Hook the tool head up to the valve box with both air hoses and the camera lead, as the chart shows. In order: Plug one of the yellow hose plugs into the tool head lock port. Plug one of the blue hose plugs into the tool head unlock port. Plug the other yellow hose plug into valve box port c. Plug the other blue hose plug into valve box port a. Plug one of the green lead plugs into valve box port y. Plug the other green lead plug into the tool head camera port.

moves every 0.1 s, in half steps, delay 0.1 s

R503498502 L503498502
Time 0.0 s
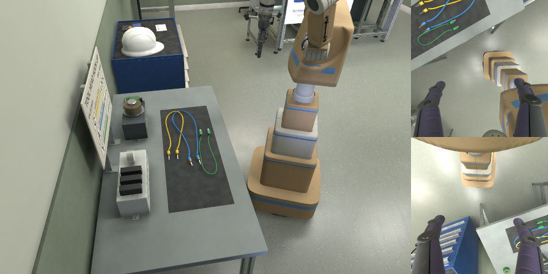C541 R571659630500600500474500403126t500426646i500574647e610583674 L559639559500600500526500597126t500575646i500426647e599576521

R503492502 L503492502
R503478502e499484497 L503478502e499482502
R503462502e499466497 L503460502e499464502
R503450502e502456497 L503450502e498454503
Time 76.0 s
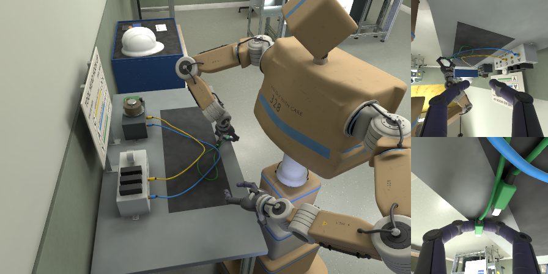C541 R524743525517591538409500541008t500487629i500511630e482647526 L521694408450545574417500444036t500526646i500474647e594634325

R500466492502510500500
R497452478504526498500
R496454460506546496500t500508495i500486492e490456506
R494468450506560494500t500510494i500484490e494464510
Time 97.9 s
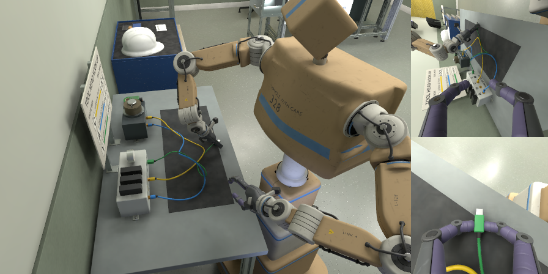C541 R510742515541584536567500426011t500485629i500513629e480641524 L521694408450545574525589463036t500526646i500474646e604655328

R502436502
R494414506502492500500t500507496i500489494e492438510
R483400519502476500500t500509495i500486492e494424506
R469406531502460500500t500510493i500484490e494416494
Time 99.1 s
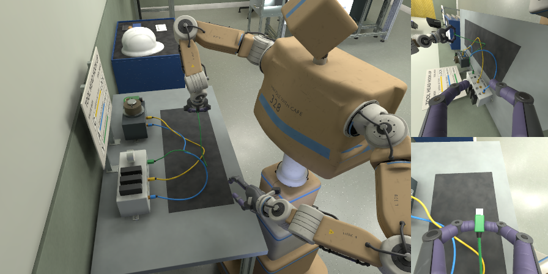C541 R487708537494584554599499511010t500486629i500513630e480609530 L521694408450545574525589463036t500526646i500474646e604655329

R436500551500432502500e520520587
R434508549500430502500e533528607
R434512545500430502500e554540630
R438516543500436502500e577550637
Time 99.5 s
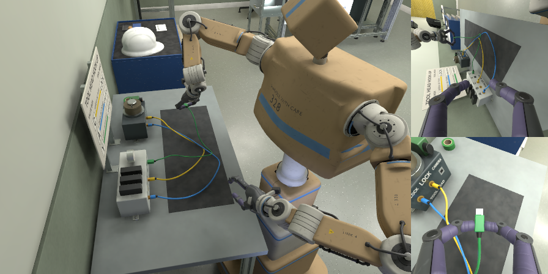C541 R472709547470584544582499558010t500486629i500513630e485612548 L521694408450545574525589463036t500526646i500474646e604655329

R442516541500444504500e598560633
R444516537498446504500e620564622
R446514541500446504500e627564602
R446514539498446504500e613548571
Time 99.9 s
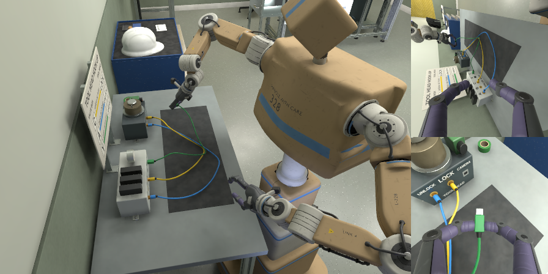C541 R459714555455585528552499586010t500486629i500513630e505624575 L521694408450545574525589462036t500526646i500474646e604655328

R440514543498444502500e588528548
R430512549500438504500e551504526
R424520546498436506500e510492506
R424534544498440506500e469492487
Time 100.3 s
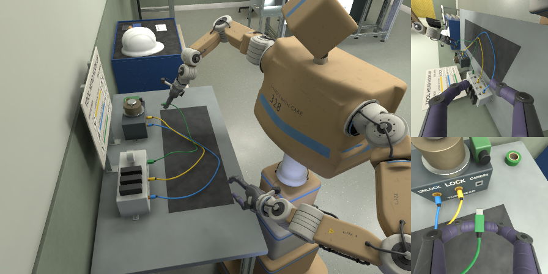C541 R445718563448585507512499599010t500486629i500513630e521630585 L521694408450545574525589462036t500526646i500474646e604655329

R435542531498454504500
R455544514498474502500
R472534503498490502500
R486522499
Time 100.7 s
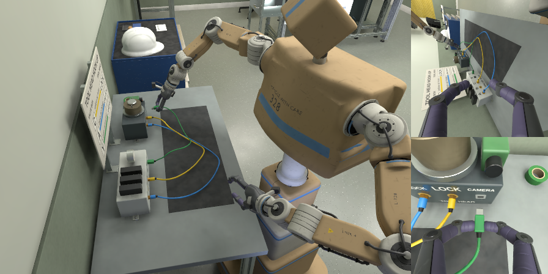C541 R433728568447584492484500599010t500486629i500513630e512629581 L520694408450545574526589462036t500526646i500474646e604655329

R496512498
R500506500500500502500t500516490i500476484
R500502500t500512492i500480488
Rt500509495i500485492
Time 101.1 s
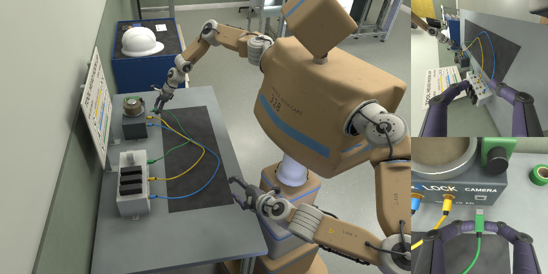C541 R431731568446584491484500599010t500486629i500513630e508631577 L521694408450545574525589462036t500526646i500474646e604655329

Rt500508496i500487494
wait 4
R502494498
hold
hold
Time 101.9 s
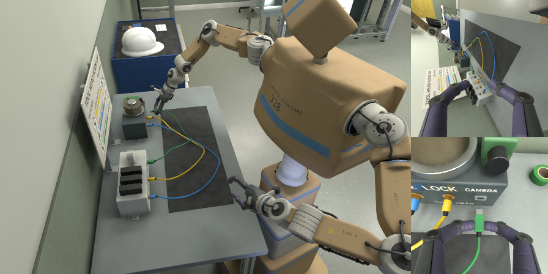C541 R431731567446584491484500599011t500486630i500513630e508631577 L521694408450545574525589462036t500526646i500474646e604655329

hold
R496494498502500510500
R490494498505502518500
R484494497505502518500t500509494i500486492
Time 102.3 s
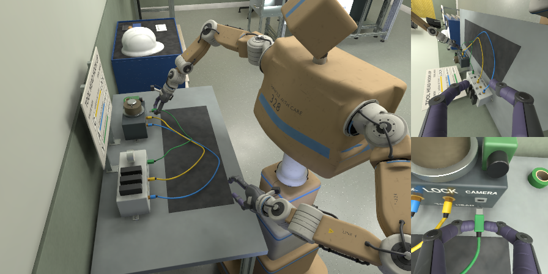C541 R429731567443582492484498599011t500486630i500513630e508631577 L521694408450545574525589462036t500526646i500474646e604655329

R480496497505500516500t500508495i500488493
R482496497
R486496497
R488496497
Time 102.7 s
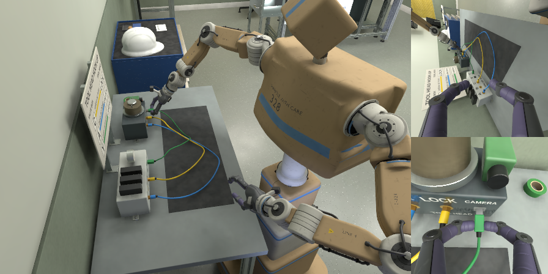C541 R425731567436577494485494599011t500486630i500513630e506633576 L521694408450545574525589462036t500526646i500474646e604655329

R486494495t500509495i500486493
R484494495t500511494i500484491
R484496495t500513493i500481489
R482494495t500514491i500479487
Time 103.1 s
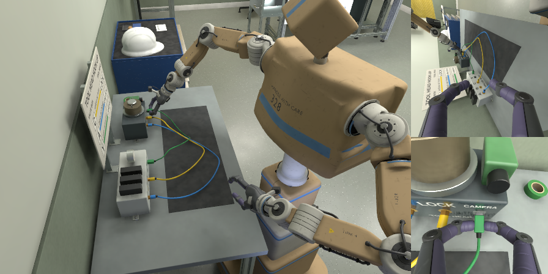C541 R424731567436577494485494599011t500485629i500513630e504633574 L521694408450545574525589462036t500526646i500474646e604655329

R478494493t500516490i500477485
R476494493t500517489i500475483
R478494493i500474482
hold
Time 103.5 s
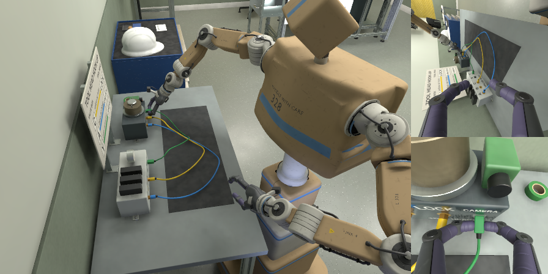C541 R422731566437577495485494599011t500486629i500513629e503634573 L521694408450545574525589462036t500526646i500474646e604655329

hold
R480492493
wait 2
R486492495
R492492496
R500492496
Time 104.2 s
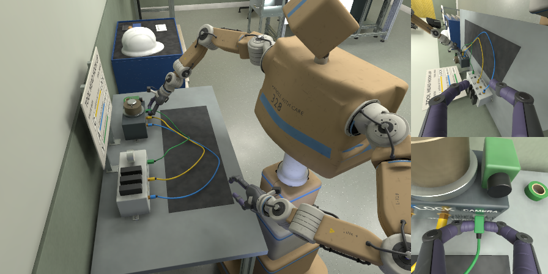C541 R422731566436577495485494599011t500486629i500513630e503634573 L521694408450545574525589462036t500526646i500474646e604655329

R506492498
hold
hold
Rt500515490i500476483
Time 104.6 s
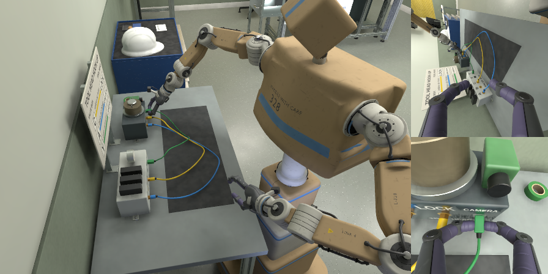C541 R422731566436576495485494599010t500486630i500513630e504634574 L520694408450545574526589462036t500526646i500474646e604655329

Rt500517488i500474480
R504494498t500513491i500479486
Rt500505497i500492496
R502494498t500499500i500501500
Rt500497500i500503500
R502492498t500495500i500505500
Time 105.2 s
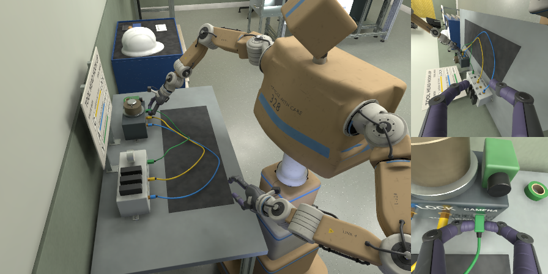C541 R423731566436576494485494599013t500485630i500514631e504633574 L521694408450545574525589462036t500526646i500474646e604655329

R504484500t500490501i500510500
R508476502t500493500i500510499
R520458503i500505500
R536440504i500501500
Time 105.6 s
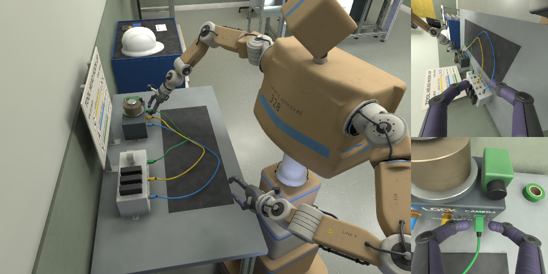C541 R423728566436576494485494599031t500476630i500524630e506632576 L521694408450545574525589462036t500526646i500474646e604655329

R550426508
R559426509t500501500i500499500
R559428509e574476535 Le496500500
R550436508500500500500e557474523
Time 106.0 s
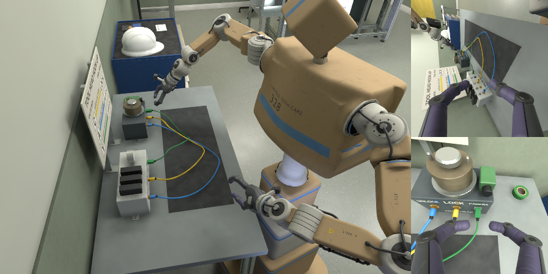C541 R433713568435576495485494599031t500476630i500523630e521628585 L521694408450545574525589462036t500526646i500474646e604655329

R536454506e539480514
R522470503e524488507
R512484501
R506492500
